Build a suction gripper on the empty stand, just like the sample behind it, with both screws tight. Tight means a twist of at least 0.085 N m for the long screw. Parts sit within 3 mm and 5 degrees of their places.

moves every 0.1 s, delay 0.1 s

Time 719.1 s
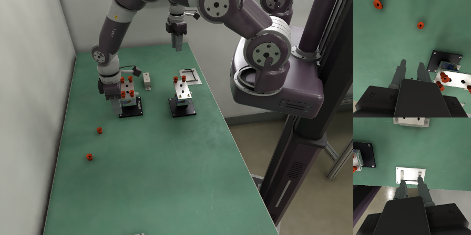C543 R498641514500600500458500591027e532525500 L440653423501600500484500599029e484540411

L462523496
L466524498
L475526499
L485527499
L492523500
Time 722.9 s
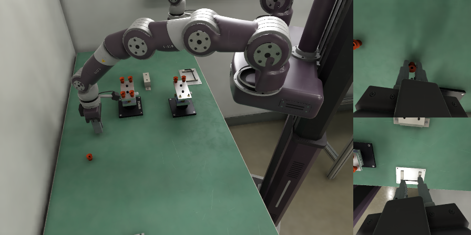C543 R498641514500600500458500591027e532525500 L421676422500600500484500599017e475575409

L517464502
L529464503
L537469504
L542476504
L544480504
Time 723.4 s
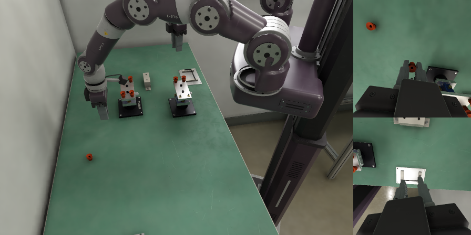C543 R498641514501600500458500591027e532525500 L431659423499600500484500599017e479551410

L545481504
L546481505
L547482507
L546485511
L545488514
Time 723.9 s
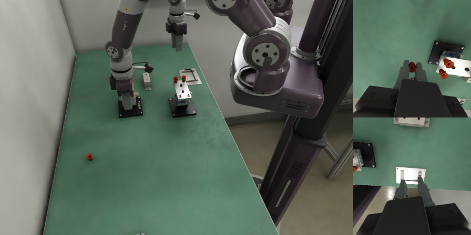C543 R498641514501600500458500591027e532525500 L455649425499600500484500599017e490532412

L544491517
L544494520
L545494522
L545494522
L541496520
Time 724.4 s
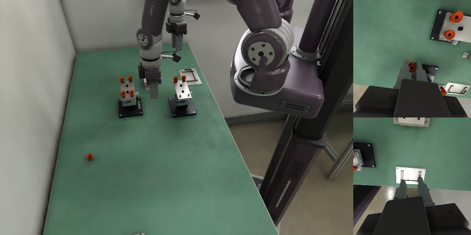C543 R498641514501600500458500591027e532525500 L478645434500600500484500599017e502523420

L536499518
L530503516
L525506513
L520507510
L514507507
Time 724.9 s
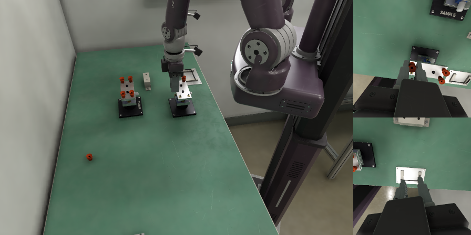C543 R498641515500600500458500591027e532525500 L496645443500600500484500599017e512521428

L509505504
L505503502
L503501500
hold
hold
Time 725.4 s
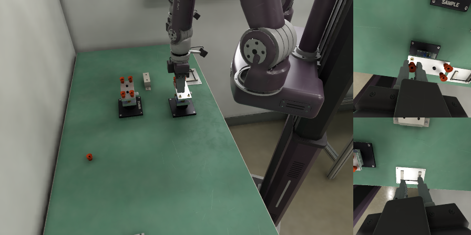C543 R498641515500600500458500591027e532525500 L500648446500600500484500599017e513523431

hold
L501500500
L501501500
L501503499
L501504499
L501504499
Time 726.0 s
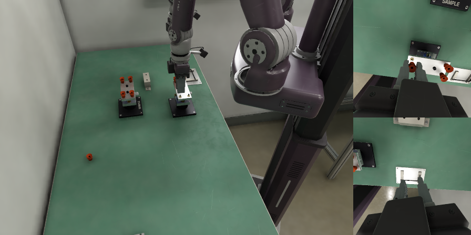C543 R498641515500600500458500591027e532525500 L500648446500600500484500599017e513524432

L501504499
L501503499
L500503499
L500502500
L500501500
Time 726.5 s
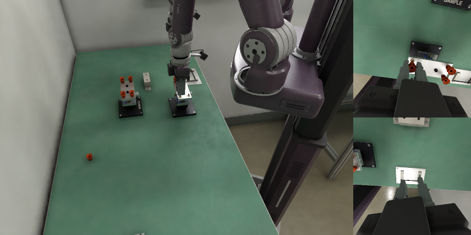C543 R498641515500600500458500591027e532525500 L500651445500600500484500599017e512526433

hold
L501500499
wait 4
L501500499
L501501499
L500502499
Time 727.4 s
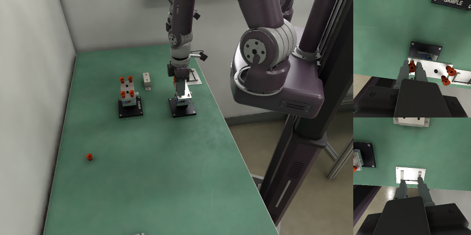C543 R498641515500600500458500591027e532525500 L500651446500600500484500599017e512526433

L500502499
hold
L501501499
hold
hold
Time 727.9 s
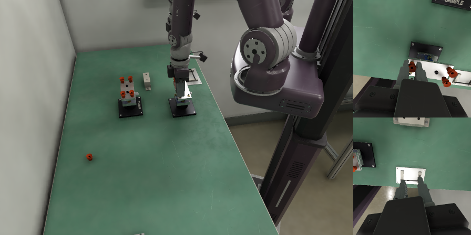C543 R498641515500600500458500591027e532525500 L500653446500600500484500599017e511527433

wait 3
L501500499
L501501499
L501502499
L501502499
L501502499
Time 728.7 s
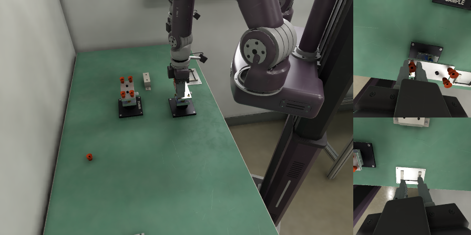C543 R498641515500600500458500591027e532525500 L500653446500600500484500599017e511528434

L500502499
L500503499
L500504499
hold
hold
L501504500
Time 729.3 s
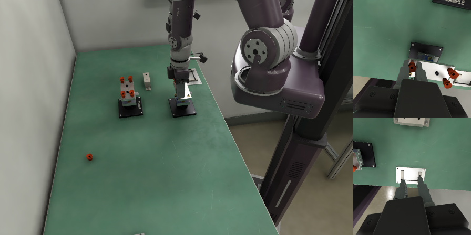C543 R498641514500600500458500591027e532525500 L500653445500600500484500599017e511528434

hold
hold
hold
hold
L501503500
hold
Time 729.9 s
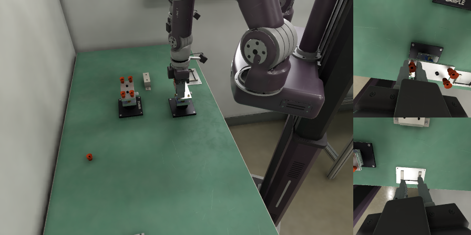C543 R498641514500600500458500591027e532525500 L500653445500600500484500599017e511528434

L501502500
L501501500
L501500500
L501499500
L501498499
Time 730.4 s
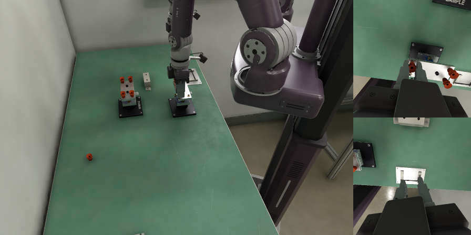C543 R498641515500600500458500591027e532525500 L500653445500600500484500599017e511528434

hold
L501497499
L501497500
L501497500
hold
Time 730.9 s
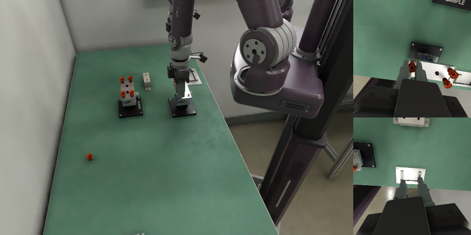C543 R498641515500600500458500591027e532525500 L500653445500600499484501599017e511528434

hold
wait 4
L501499500501499500500
L501500500
hold
hold
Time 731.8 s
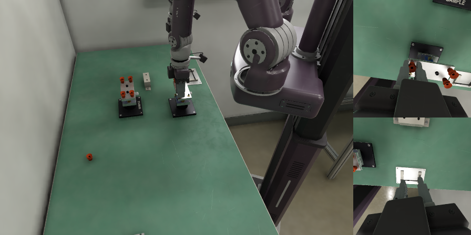C543 R498641515500600500458500591027e532525500 L500653446500600500483500599017e511528434

hold
hold
L501499500500500500515
L501499499500500500510
hold
hold
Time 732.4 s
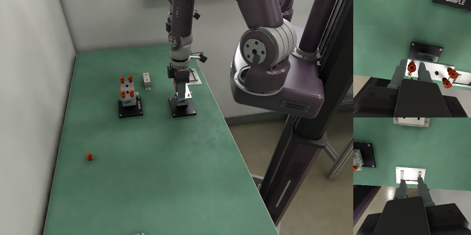C543 R498641515500600500458500591027e532525500 L500653446501600500483500599027e511528434

hold
hold
L500491500
L499482499
L495478493
L487481487
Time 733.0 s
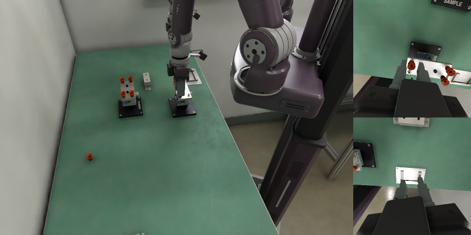C543 R498641515500600500458500591027e532525500 L500650446501600500483500599027e512525432

L477490478500500500500
L468499470500500500504
L464503467
L464505466
L464505465
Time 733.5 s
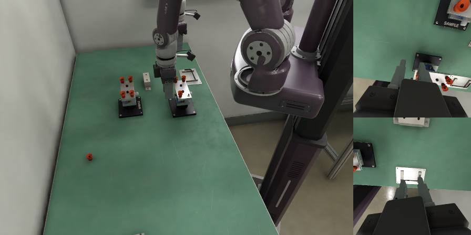C543 R498641515500600500458500591027e532525500 L486646434501600501483499599031e505522421

L465504466
L464505467
L464508468499501501503
L462510469
L461512471
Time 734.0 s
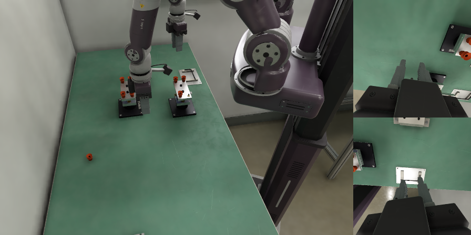C543 R498641514500600500458500591027e532525500 L467649417501600501484499599031e493528408

L460513473
L460514475499500501497
L461514476
L461514476
L460514476
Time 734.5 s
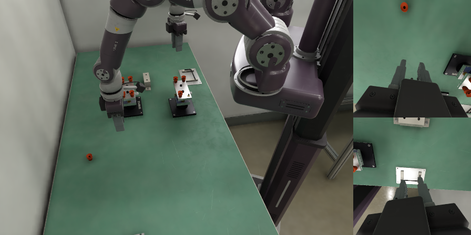C543 R498641514500600500458500591027e532525500 L445656403501600500484500599030e482540398

L459515476
L462517478
L467518481
L476520486
L484521490
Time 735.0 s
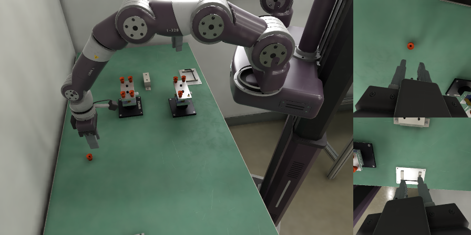C543 R498641514500600500458500591027e532525500 L425664392501600500484500599030e474559391

L490520495
L495516498
L498510499
L500505500
L500501500
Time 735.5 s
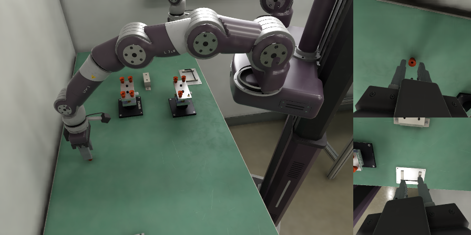C543 R498641514500600500458500591027e532525500 L419674389501600500484500599030e473572389

hold
hold
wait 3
L502499501
hold
hold
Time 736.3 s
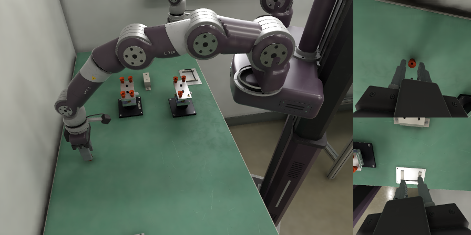C543 R498641514500600500458500591027e532525500 L419674389500600500484500599030e473572389

hold
L501500500
L501501500500500500503
L501503501
L501504501500500500496
L501504501
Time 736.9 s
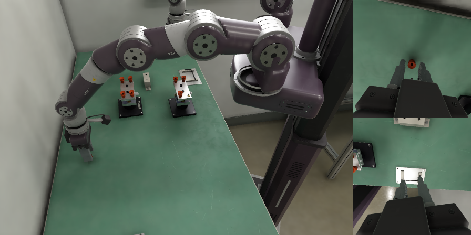C543 R498641514500600500458500591027e532525500 L419676389501600500484500599032e473573389

L501504500
L502504500
L502504500
L502503500
L501501500500500500503
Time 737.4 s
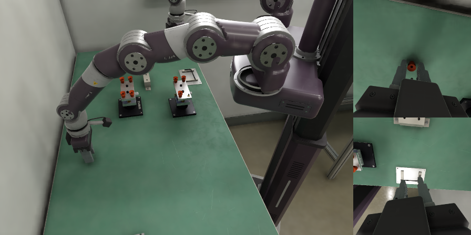C543 R498641514500600500458500591027e532525500 L419678389501600500484500599027e473576389

L501500500
L501499500500500501497
hold
hold
L502499501
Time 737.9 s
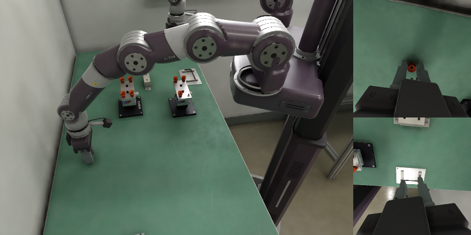C543 R498641514500600500458500591027e532525500 L419679389500600500484500599026e473577389

hold
hold
hold
L501499500500500500491
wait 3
L502499500500500500492
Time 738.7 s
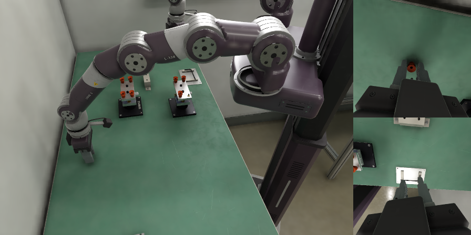C543 R498641514500600500458500591027e532525500 L419679389500600500484500599018e473577390

hold
L501499500500500500492
hold
hold
L502491500
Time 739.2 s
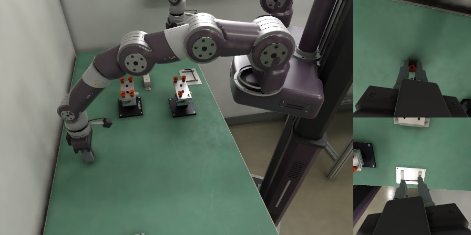C543 R498641514500600500458500591027e532525500 L419679389500600500484500599017e473577389

L503482501
L505472501
L508468503
L517467508
L528469514
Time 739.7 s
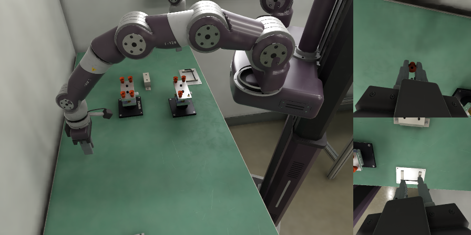C543 R498641514501600500458500591027e532525500 L421668390499600500484500599017e473565390

L536474518
L541479521
L542481523
L542481523
L542482524
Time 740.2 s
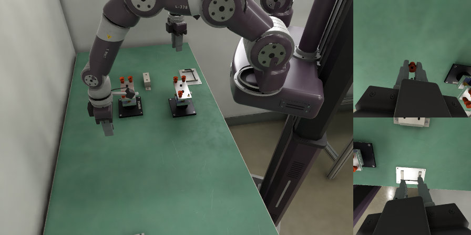C543 R498641514501600500458500591027e532525500 L441656400499600500484500599017e481543396

L542483524
L542484524
L542486523
L542490524499500499500
L543493525
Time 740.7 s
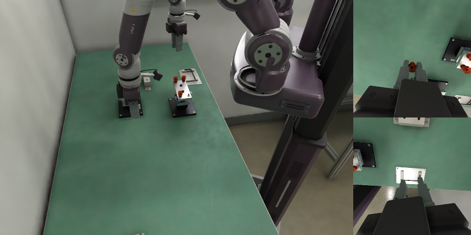C543 R498641514501600500458500591027e532525500 L462648412499600499484500599017e492528404

L543495526499500498500
L541496528499500498500
L541496528499500499500
L541496529499500499500
L542497528499500499500
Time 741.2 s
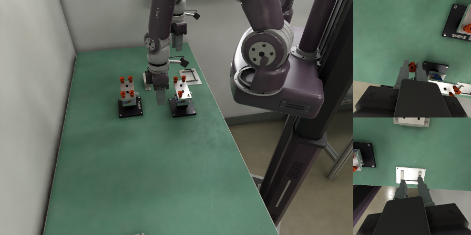C543 R498641514501600500458500591027e532525500 L484645426500600496484504599017e503522416

L542497528499500499500
L538498526499500499500
L534498524499500499500
L527501522
L520505519500500499500
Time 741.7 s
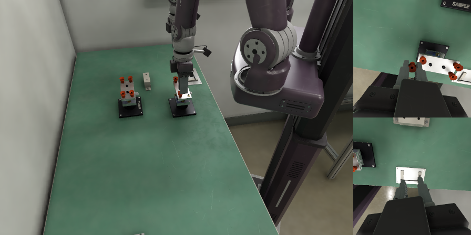C543 R498641515500600500458500591027e532525500 L504644440500600493484507598017e517520428

L514507515
L508508512
L504506508
L502503504
hold
